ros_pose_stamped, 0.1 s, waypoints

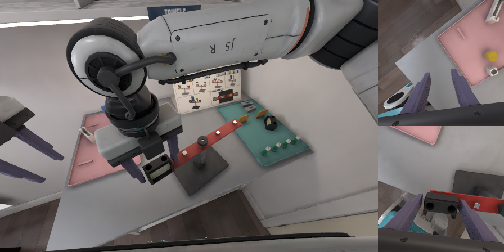R 291 68 1046, 0 0 -100, 52 -85 0, 80. L 300 340 1057, 0 0 -100, 98 -19 0, 45. Base. Head -3 48. Camera 149 -4 1355, 67 -3 -74, -5 -100 0
right_pose: {position: {x: 0.2907, y: 0.0677, z: 1.0459}, orientation: {x: -0.962, y: -0.271, z: 0.000, w: 0.001}}
right_gripper: {position: 0.0804}
left_pose: {position: {x: 0.2998, y: 0.3403, z: 1.0566}, orientation: {x: 0.770, y: 0.638, z: 0.000, w: 0.000}}
left_gripper: {position: 0.0455}
base: {forward: 0.0000, left: 0.0000, turn_left: 0.000}
head: {pan: -0.051, tilt: 0.838}

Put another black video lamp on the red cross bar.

right_pose: {position: {x: 0.2918, y: 0.0676, z: 1.0719}, orientation: {x: -0.961, y: -0.276, z: 0.000, w: 0.001}}
left_pose: {position: {x: 0.3006, y: 0.3403, z: 1.0563}, orientation: {x: 0.770, y: 0.638, z: 0.000, w: 0.000}}
head: {pan: -0.058, tilt: 0.838}
